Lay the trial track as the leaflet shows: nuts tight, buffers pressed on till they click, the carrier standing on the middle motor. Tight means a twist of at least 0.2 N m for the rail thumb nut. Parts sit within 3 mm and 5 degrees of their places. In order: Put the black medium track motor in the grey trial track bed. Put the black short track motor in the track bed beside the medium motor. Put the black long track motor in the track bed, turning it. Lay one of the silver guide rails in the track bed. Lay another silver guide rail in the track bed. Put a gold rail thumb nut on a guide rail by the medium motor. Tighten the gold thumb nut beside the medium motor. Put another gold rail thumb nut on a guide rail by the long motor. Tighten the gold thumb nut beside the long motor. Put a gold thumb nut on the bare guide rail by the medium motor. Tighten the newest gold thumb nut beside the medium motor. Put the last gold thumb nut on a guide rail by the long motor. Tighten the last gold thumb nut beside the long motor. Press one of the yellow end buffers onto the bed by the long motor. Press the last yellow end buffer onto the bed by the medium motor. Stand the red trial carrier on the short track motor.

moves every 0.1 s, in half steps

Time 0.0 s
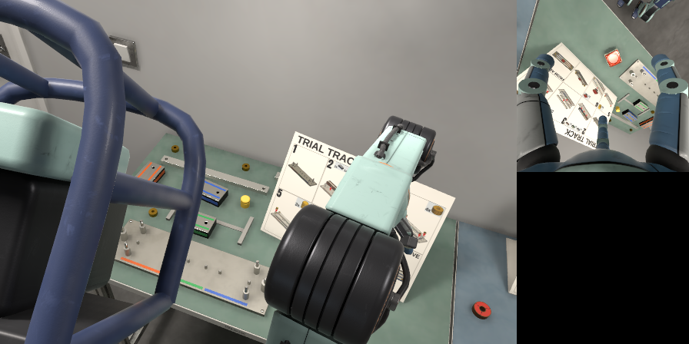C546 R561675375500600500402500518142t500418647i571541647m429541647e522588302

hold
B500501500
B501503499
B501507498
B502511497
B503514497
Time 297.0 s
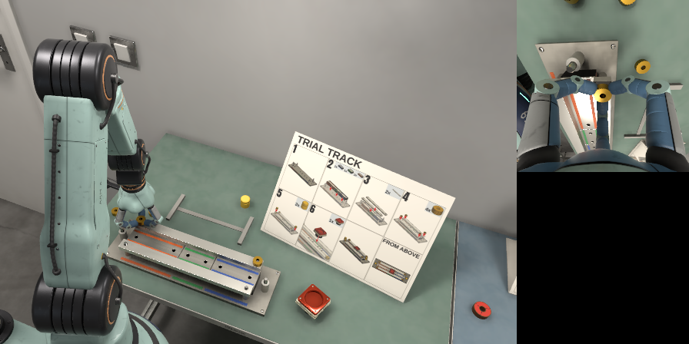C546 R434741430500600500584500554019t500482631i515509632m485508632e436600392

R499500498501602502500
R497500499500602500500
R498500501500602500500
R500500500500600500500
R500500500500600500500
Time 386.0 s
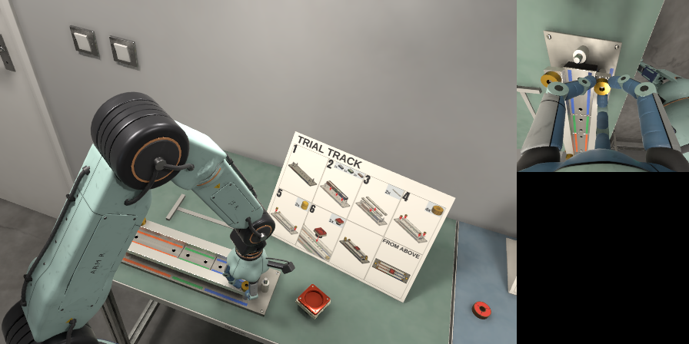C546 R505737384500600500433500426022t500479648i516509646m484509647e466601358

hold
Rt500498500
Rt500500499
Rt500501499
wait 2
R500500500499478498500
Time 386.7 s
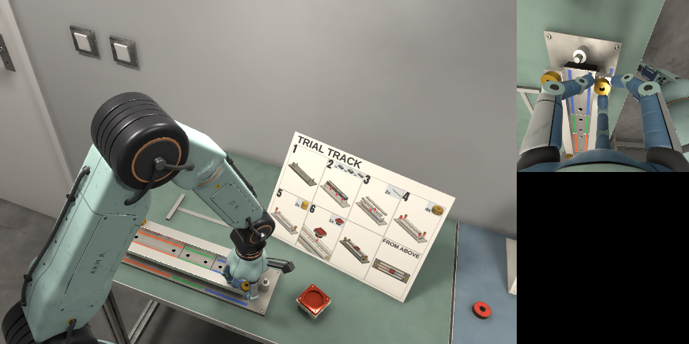C546 R505737384500600500433500425029t500477647i519511646m481511647e466601358

R500500500499454498500
R500500500500430500500
R500500500500410500500
R500500500500402500500
R500500500498400501500
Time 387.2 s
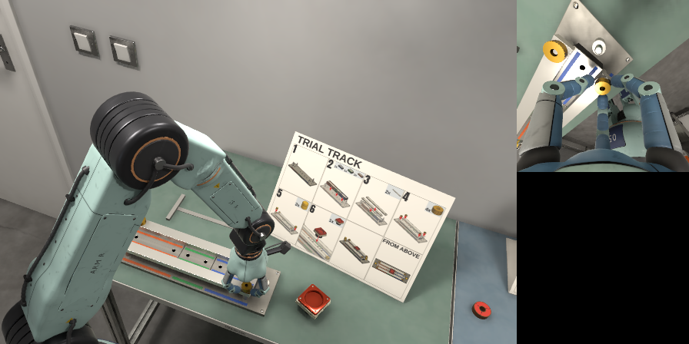C546 R505737384501600500496500400029t500477647i519511646m481511647e465601358

R500500500498398501500
R500500500500400500500
R500500500500402500500
R500500500500398500500
R501500502500398500500
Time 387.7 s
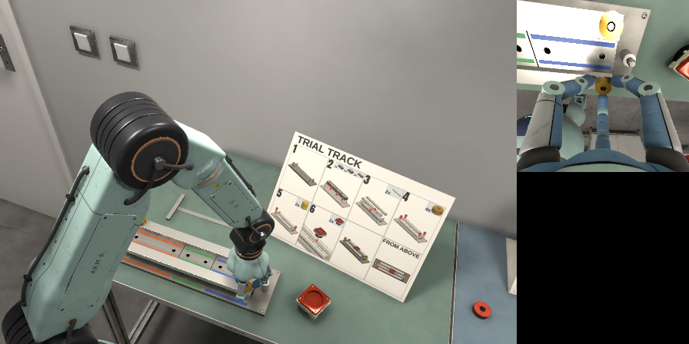C546 R505737384501600500578499438029t500477647i519511646m481511647e465601358

R501500502500398500500
R500500500500398500500
R499500498500400500500
R500500500500398500500
R500500500498400501500
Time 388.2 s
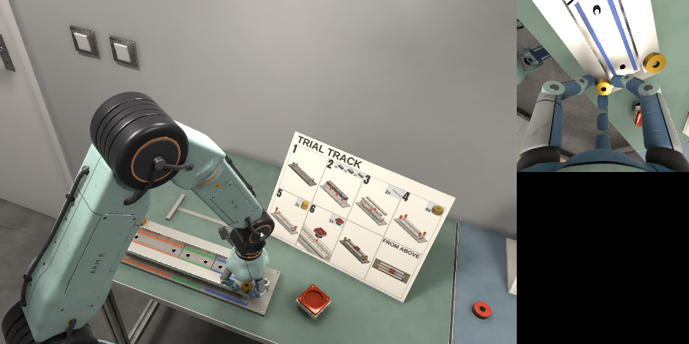C546 R505737384501600501596499528029t500477647i519511646m481511647e465601358

R500500500498400501500
R500500500500400500500
R500500500500398500500
R499500498500398500500
R500500500500398500500
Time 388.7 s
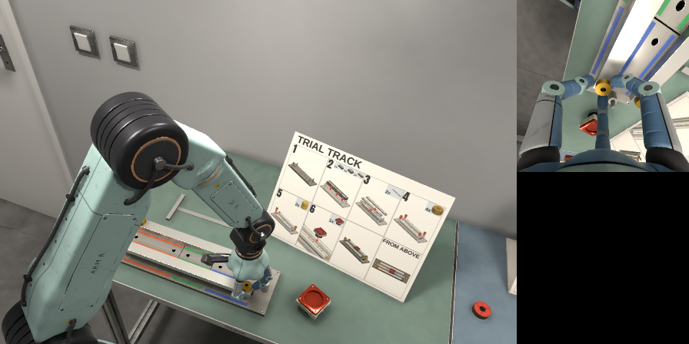C546 R505737384500600500533500594029t500477647i519511646m481511647e466601358

R500500500500398500500
R500502500499400498500
R500502500499400498500
R500500500498400501500
R500500500498400501500
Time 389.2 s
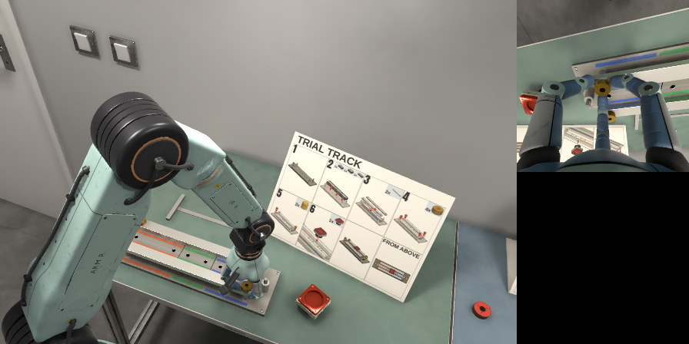C546 R505737384500600500443500582029t500477647i519511646m481511647e466601358

R500500500500400500500
R498500501500400500500
R500498500500398500500
R500498500500404500500
R500500500500422500500
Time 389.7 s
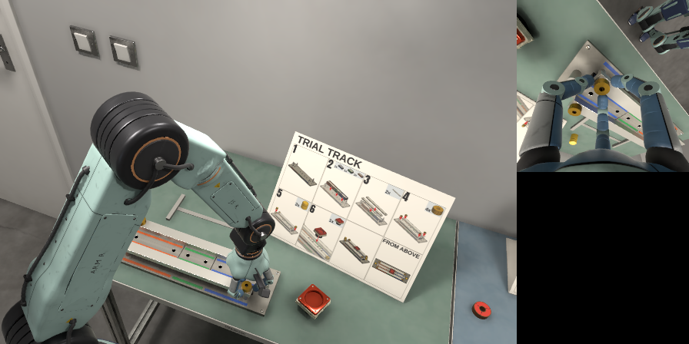C546 R505737384500600500400500503029t500477647i519511646m481511647e466601358

R500500500500442500500
R500500500500468500500
R502502499
hold
hold
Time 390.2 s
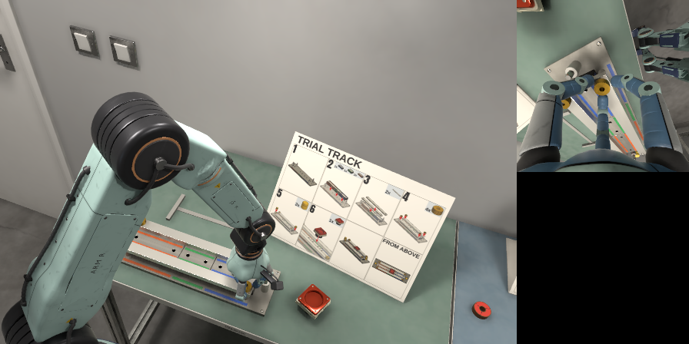C546 R505737384500600500403500475029t500477647i519511646m481511647e466601358

hold
Rt500505500i496498500m504497500
hold
Rt500505500i496498500m505497500
Rt500505500i496497500m505498500
Rt500500499i496497500m500500499
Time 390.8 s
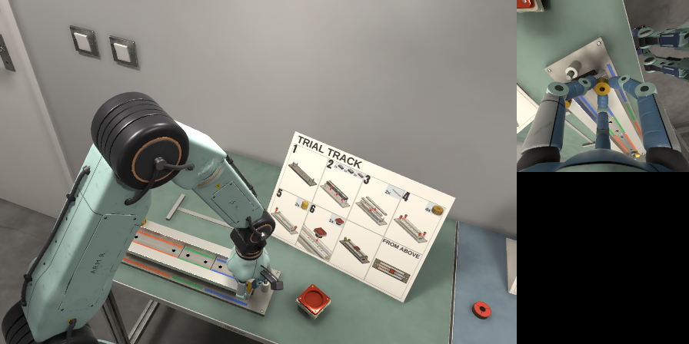C546 R505737384500600500403500475021t500481647i515509647m484509647e466601358

R499502498t500502499i499499499m502499499
Rt500505498i495497497m507496497
Rt500509496i492495495m511494495
Rm511494495
Rt500509496i492495496
hold
Rt500508497m510494495
hold
R500500500500512500500
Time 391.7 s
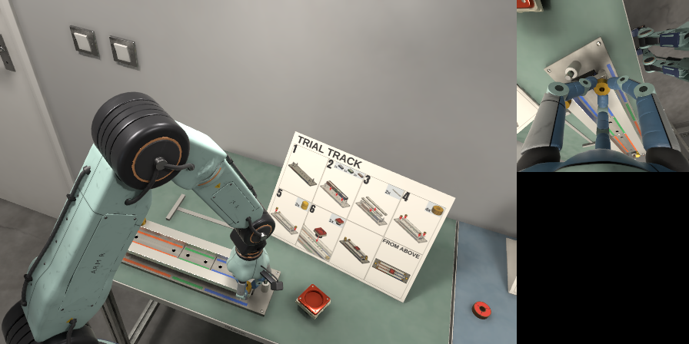C546 R505737384500600500403500476019t500482647i514508646m485509646e466601358

R499500498500532500500
R499500498500556500500
R500500500500580500500
R500500500500596500500
R499500498500600500500m509493495
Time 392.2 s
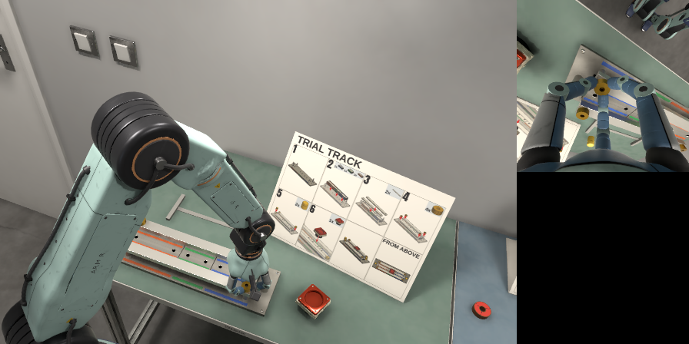C546 R505737384500600500409500542019t500482647i514508646m485509646e466601358

R499500498500602500500
R499500498500600500500
R499500498500600500500
R499500498500602500500
R499500498500600500500
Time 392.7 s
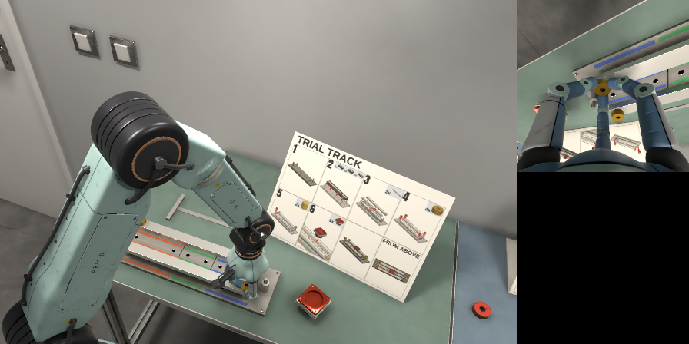C546 R505737384501600500481500598019t500483646i514509646m485510646e466601358

R499500498500602500500
R499500498501602502500m508490495
R499500498501602502500i492495496m506486495
R499500498500600500500
R499500496500602500500
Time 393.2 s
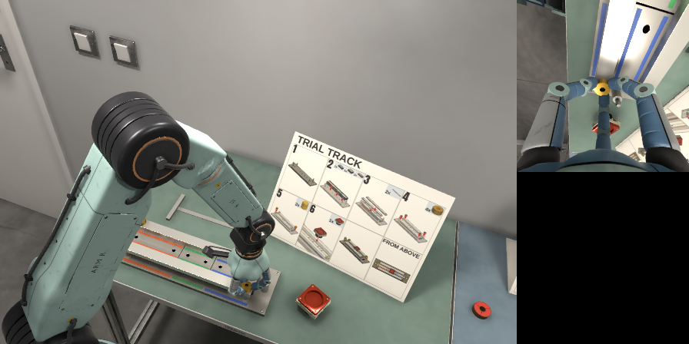C546 R506737384501600500569500573018t500483646i514509646m486511646e466601358

R499500496500602500500
R499500496500602500500
R497500499500602500500
R497500497500602500500
R499500496502602499500
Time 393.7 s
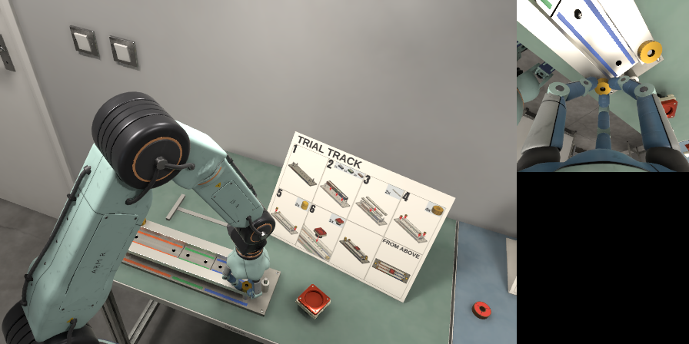C546 R506737384500600500599500486018t500483646i514509646m487510646e466601358

R497500499502602499500
R497500499500600500500
R497500499500600500500
R498500501500600500500m505489496
R498500501500600500500
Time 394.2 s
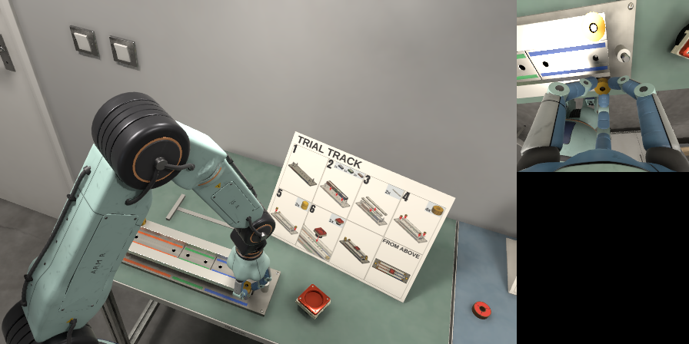C546 R506737384500600500547500412018t500483646i514509646m486510646e466601358

R498500501500602500500
R497500499500602500500
R497500499500600500500
R498500501500602500500
R498500501500590500500
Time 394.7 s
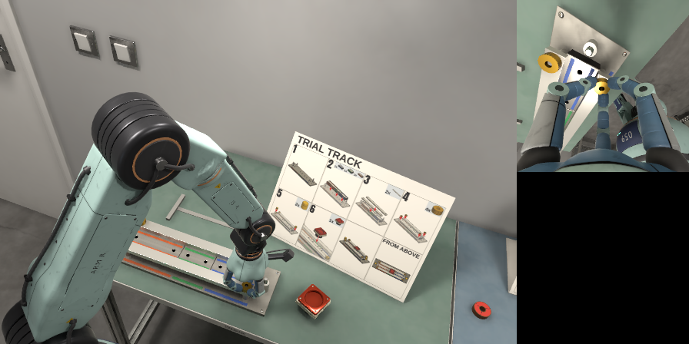C546 R505737384500600500456500410018t500481647i514508646m486509646e466601358

R498500501500572500500
R499500503500544500500
R501500502500518500500
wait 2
Rt500505498i496497498m502495498
Rt500499500i500499500m501500500
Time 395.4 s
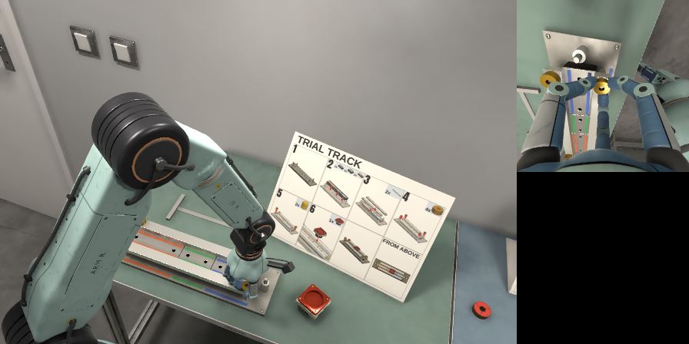C546 R505737384500600500434500425019t500481647i514508646m486509646e466601358

Rt500498500i502501500m498501500
Rt500496500i504502500m496502500
R500500500t500496500
Rt500498500
Ri502501500m498501500
Ri502501500
Rm498500500
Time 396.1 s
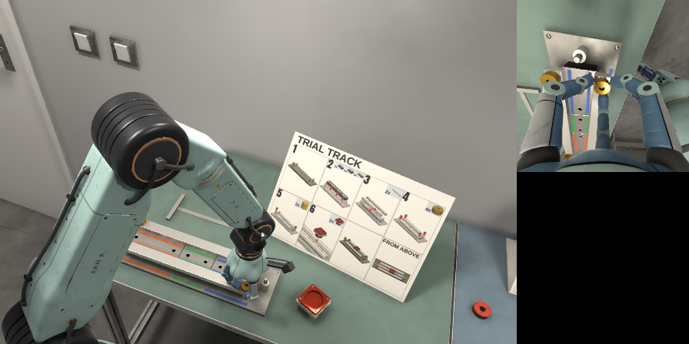C546 R505737384500600500434500425029t500477647i519511646m482512646e466601358

hold
hold
R500500500500480500500
R498500501500456500500
R498500501500430500500
R500500500500410500500
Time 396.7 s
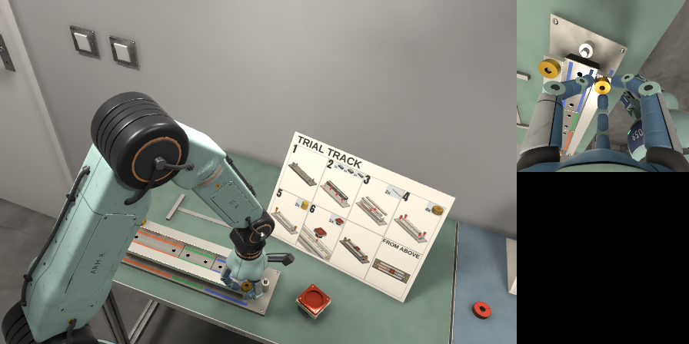C546 R505737384500600500460500408030t500477647i519511646m480511646e466601358

R502500499500400500500
R502500499500400500500
R500500500500402500500
R500500500500398500500
R500500500500400500500
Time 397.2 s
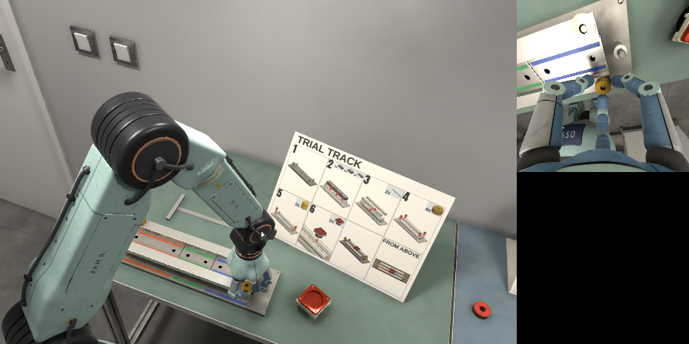C546 R506737384500600500551500414030t500476647i519511646m480511646e466601358

R497502499500400500500
R493502494498398501500t500504498
R489502487496398501500t500505498
R485504478497394503500t500506497m505499499
R481504469495394504500t500506498i499499500m505499499
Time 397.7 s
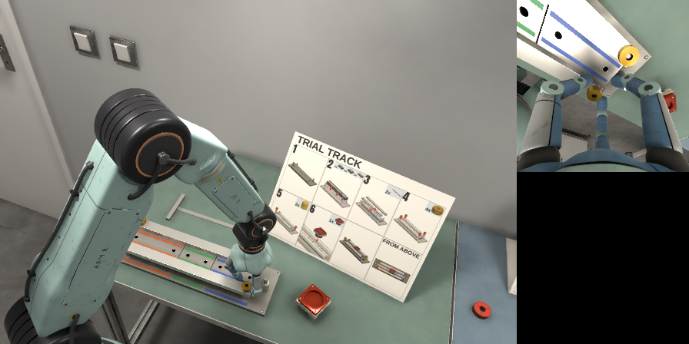C546 R508737389503600503599498488034t500474648i519511646m476513647e466601359

R482504460493392503500t500508497i495497498m508496497
R498498484497394499500t500505498i491495496m508492495
R501500504497394499500t500498501i501501500m499500500
R498500505498396501500t500496502i501499500m497502502
R497500499498398501500i504499501m496503503
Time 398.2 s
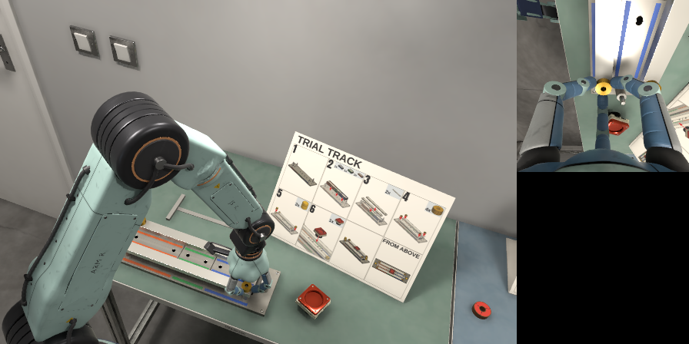C546 R505737384500600501566499575026t500479646i518511646m482510646e466601358

R501500497498398501500i502500501
R501500502500398500500
R501500502500400500500
R500502500499400498500
R500502500499398498500
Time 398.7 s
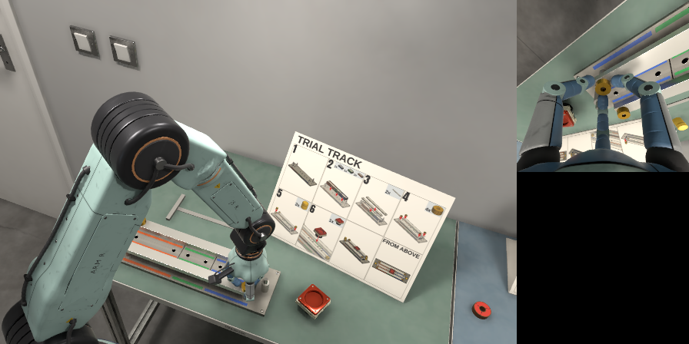C546 R506737384500600500477500597029t500478647i519512646m480512647e466601358

R500500500498400501500
R500500500498398501500
R499500498500400500500
R499500498500398500500
R500500500500400500500
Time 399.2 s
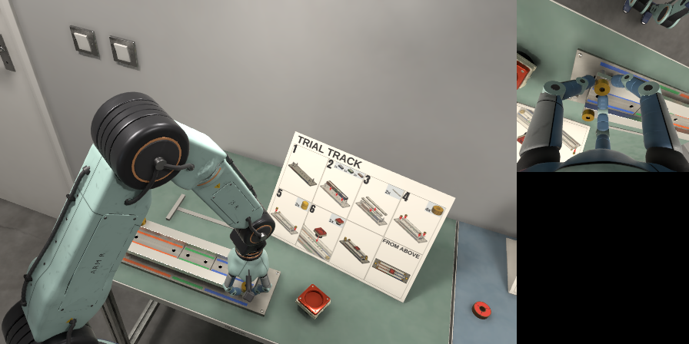C546 R505737384500600500408500538029t500478647i520511647m480512647e466601358

R500500500500402500500
R500500500499422498500
R499500498499444498500
R497502499500468500500m504503499
R497504499m504503499
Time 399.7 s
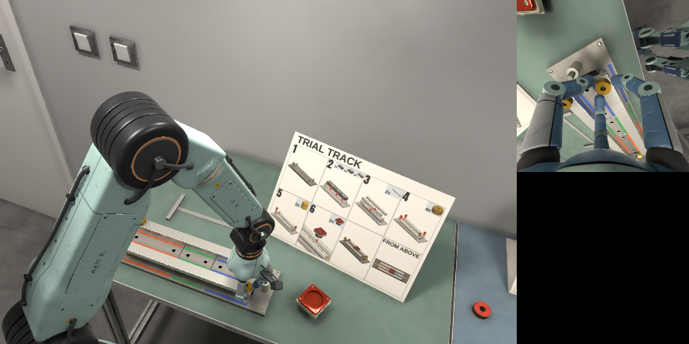C546 R506737384501600500403501476031t500478647i520511647m476507647e466601358

hold
Rm505504499
Rm505505500
hold
Rt500505500i495497500m509504500
Rm508503500
Rt500505500i495497500m508502500
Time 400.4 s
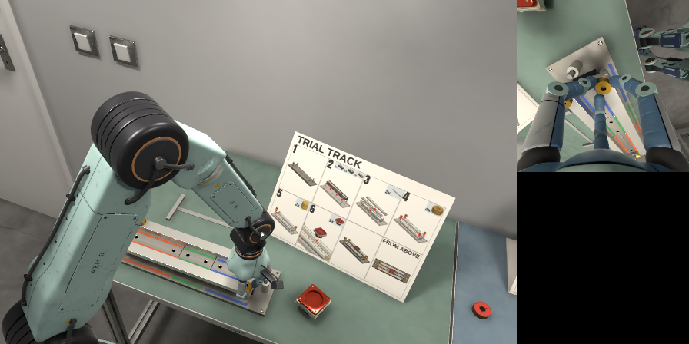C546 R506737384501600501403501475025t500482647i517509647m477506648e466601358

Ri499500500m509502500
Rt500500499m510501499
hold
Rm512500498
hold
Rt500499500m512500498
Rm513500497
Rm514500497
Rm514499497
hold
Rm515499497
Rm515499497
Rm516499496
Rt500501500i495498498m514500495
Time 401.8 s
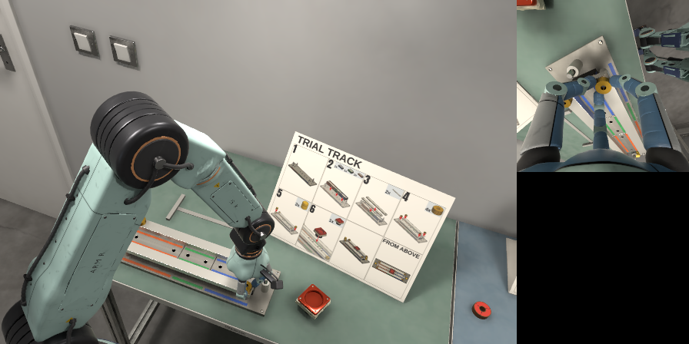C546 R505737385501600501403501475023t500480646i517510647m481502650e466601358

Rt500505498i491495496m518498492
Rt500507497i488493494m522496490
hold
hold
R498502494498522501500i489494495m520500492
R500502494498546501500
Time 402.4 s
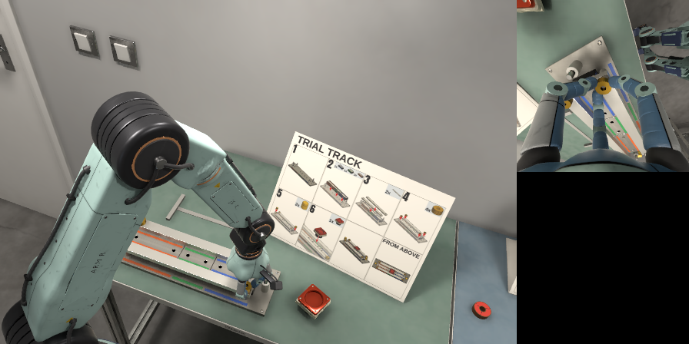C546 R506737384501600501402501481019t500482645i516509647m483500649e466601358

R500502496500572500500
R499502496500592500500
R498500494500602500500
R498500494499604503500
R497502497501604502500
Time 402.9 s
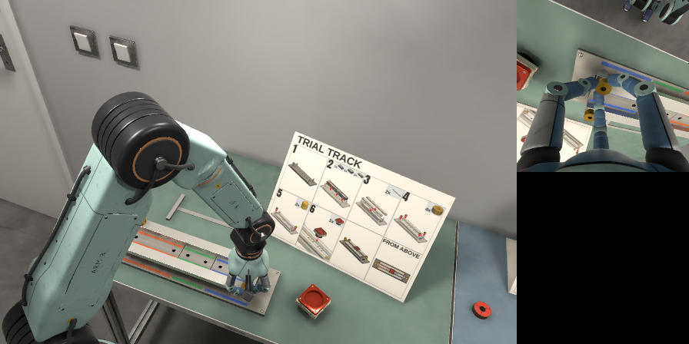C546 R506737384500600500418500557020t500483645i519505647m483501649e466601358

R497500497500604500500i485500494m519497491
R495500498500604500500i482504494
R496502500500600500500i485502495m518493491
R500500500500478500500
Rt500504499i489501497
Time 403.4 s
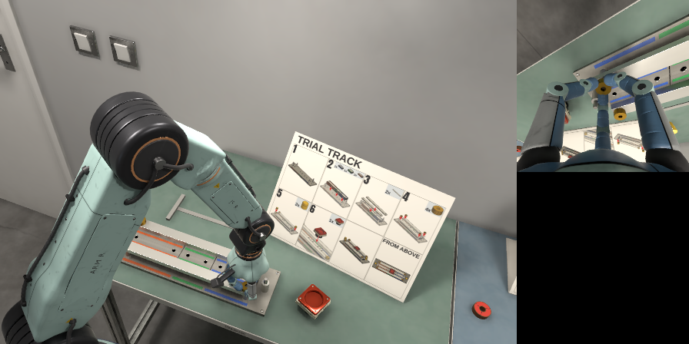C546 R506737384501600501462500593017t500484645i517502645m485508649e465601358

hold
Ri490499496
hold
Rt500503499i493499497m513493494
Rt500501500i498500500m504498499
Rt500499500i501501500m499501500
Rt500497500i503502500m497502500
Rt500494500i504504500m495503499
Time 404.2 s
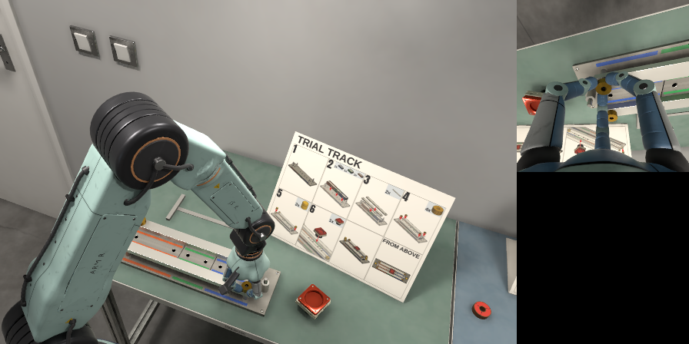C546 R506737384501600501453500588023t500481646i519503646m482509650e466601358

Rt500493500i503506500m493505497
Rt500498501i501507501m496503498
Rt500500501i499505500m499501498
Ri499503500m502499499
Ri499502500
hold
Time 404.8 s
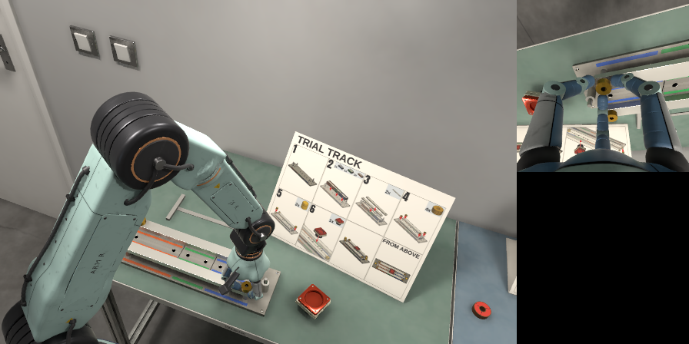C546 R506737384501600501453500588030t500478647i520511646m479512647e466601358

hold
R500500500500484500500
R500500500500470500500
R498500501500464500500
R498500501500464500500
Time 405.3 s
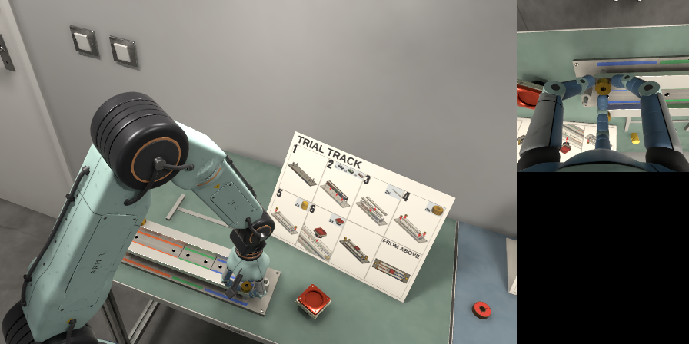C546 R506737384501600501435500576030t500478647i520511646m480511647e466601358

R500500500500462500500
R500500500500462500500
R500500500500464500500
R500500500500464500500
R500500500500464500500
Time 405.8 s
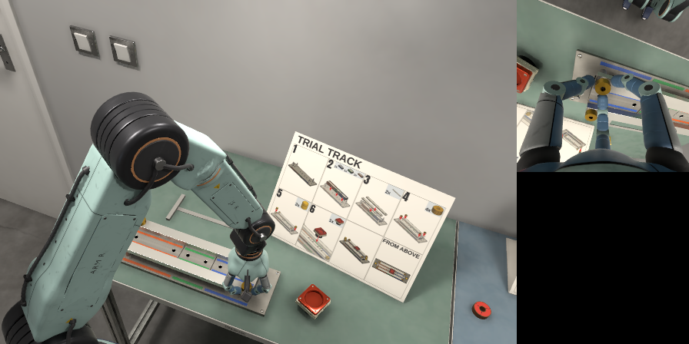C546 R506737384500600501413500549030t500478647i520511646m480511647e466601358

R498500501500464500500
R498500501500464500500
R500500500500462500500
R500500500500464500500
R500500500500466500500
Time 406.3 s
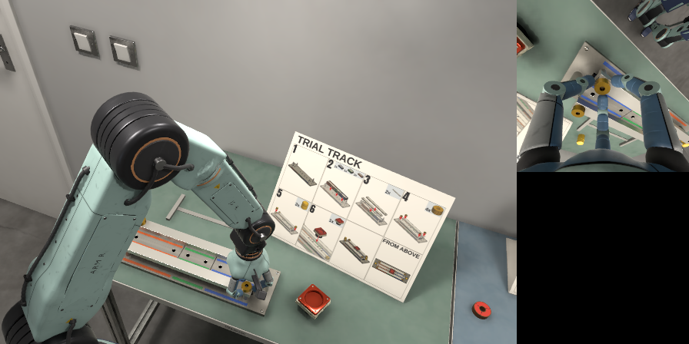C546 R505737384500600501401500517030t500478647i520511646m480511647e466601358

R500500500500480500500
hold
hold
R500500500500500500500t500505500i496498500m505498500
hold
Rt500505500i496498500m505497500
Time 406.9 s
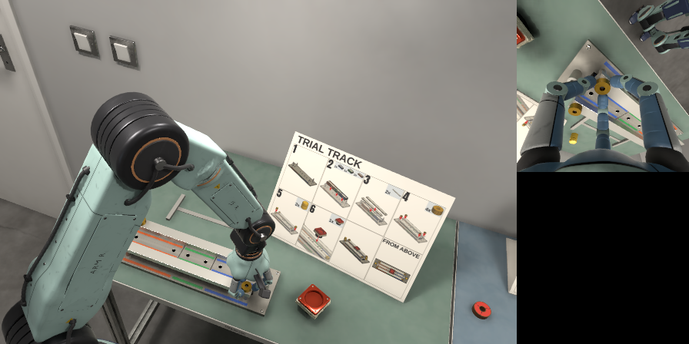C546 R506737384500600501401500511024t500480647i517510646m483510647e466601358

Rt500499500i496498500m505497500
Rt500499499i496498500m501499499
Rt500503499i499499499m503498499
Rt500508497i495497497m506496496
Rt500510497i493496496m509495496
Rt500507497i494497497m508496496
R500500500t500506498
hold
Ri494496497
hold
R500500500500502500500
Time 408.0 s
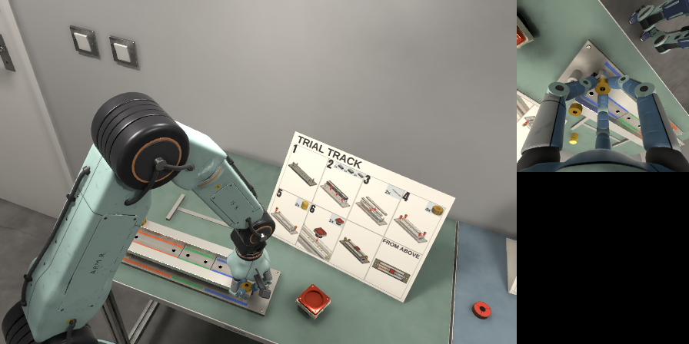C546 R506737384500600501401500511019t500482647i515509646m485509647e466601358

R498500501500516500500
R498500501500534500500
R498500501500554500500
R500500500500570500500i493498497m506494497
R500500500501578502500
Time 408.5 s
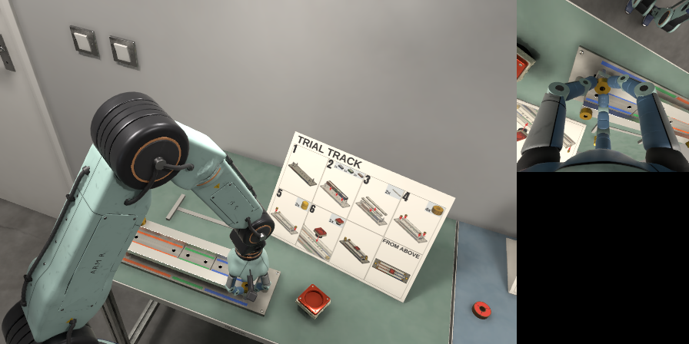C546 R506737384501600501412500547019t500482647i516507646m486509646e466601358

R500500500501580502500t500507497i492498497
R500500500500578500500t500508497i491497496m508493496
R500500500500578500500t500509496i490497495m509492495
R500500500501580502500
R500500500501580502500
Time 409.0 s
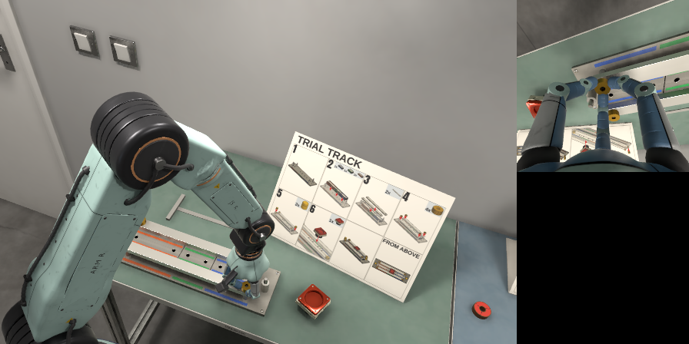C546 R506737384500600501467499594019t500483646i515508646m485509647e466601358

R500500500500580500500t500508497i491496496
R500500500500580500500t500507498i492497497m507493496
R500500500501578502500t500507497i491497496m508492495
R500500500501578502500t500508497i490496496m509492495
R500500500501578502500t500508496
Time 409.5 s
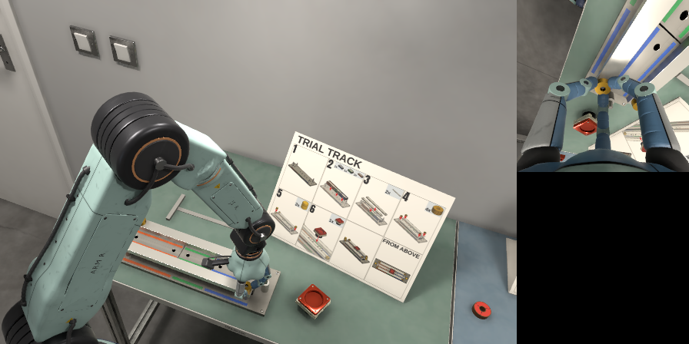C546 R506737384500600501540499592019t500483647i515508646m485509647e466601358

R500500500500580500500i490496495
R500500500500578500500t500506497i491498496m507492496
R500500500500580500500t500505498i492499497m505492497
R500500500501578502500i492499496m506492496
R500500500501578502500t500507497i489499495m507490495
